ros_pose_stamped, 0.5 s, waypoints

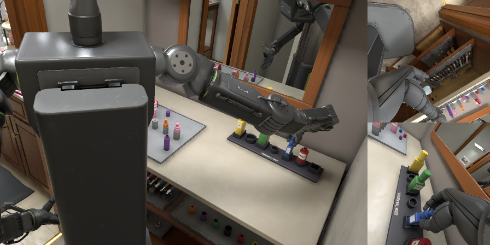R 166 -742 918, -1 1 -100, 100 1 -1, 18, tips 13 22 104, 20 53 105, 5 52 105, -8 33 55, -18 32 50. L 146 114 815, 64 -73 22, -5 25 97, 81, tips 13 10 103, 18 -89 104, 3 -90 105, -11 -90 102, -24 -88 86. Base. Camera -620 -2 1621, 78 -28 -56, -28 -96 8
right_pose: {position: {x: 0.1661, y: -0.7416, z: 0.9182}, orientation: {x: -0.704, y: -0.711, z: 0.000, w: 0.004}}
right_gripper: {position: 0.0181}
right_thumb: {thumb_x: 0.0126, thumb_y: 0.0218, thumb_z: 0.1045}
right_index: {index_x: 0.0202, index_y: 0.0526, index_z: 0.1053}
right_middle: {middle_x: 0.0049, middle_y: 0.0524, middle_z: 0.1053}
right_ring: {ring_x: -0.0083, ring_y: 0.0334, ring_z: 0.0553}
right_little: {little_x: -0.0182, little_y: 0.0324, little_z: 0.0500}
left_pose: {position: {x: 0.1459, y: 0.1140, z: 0.8154}, orientation: {x: 0.569, y: 0.256, z: 0.230, w: 0.747}}
left_gripper: {position: 0.0806}
left_thumb: {thumb_x: 0.0127, thumb_y: 0.0103, thumb_z: 0.1033}
left_index: {index_x: 0.0177, index_y: -0.0890, index_z: 0.1043}
left_middle: {middle_x: 0.0033, middle_y: -0.0895, middle_z: 0.1053}
left_ring: {ring_x: -0.0105, ring_y: -0.0901, ring_z: 0.1021}
left_little: {little_x: -0.0236, little_y: -0.0879, little_z: 0.0857}
base: {forward: 0.0000, left: 0.0000, turn_left: 0.000}

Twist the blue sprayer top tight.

right_pose: {position: {x: 0.1640, y: -0.7407, z: 0.9176}, orientation: {x: -0.950, y: -0.311, z: 0.002, w: 0.007}}
right_gripper: {position: 0.0000}
right_thumb: {thumb_x: 0.0146, thumb_y: 0.0443, thumb_z: 0.0974}
right_index: {index_x: 0.0181, index_y: 0.0406, index_z: 0.1016}
right_middle: {middle_x: 0.0050, middle_y: 0.0429, middle_z: 0.1009}
right_ring: {ring_x: -0.0083, ring_y: 0.0334, ring_z: 0.0518}
right_little: {little_x: -0.0173, little_y: 0.0330, little_z: 0.0470}
left_pose: {position: {x: 0.1454, y: 0.1140, z: 0.8155}, orientation: {x: 0.568, y: 0.255, z: 0.230, w: 0.748}}
base: {forward: -0.0001, left: -0.0002, turn_left: 0.000}
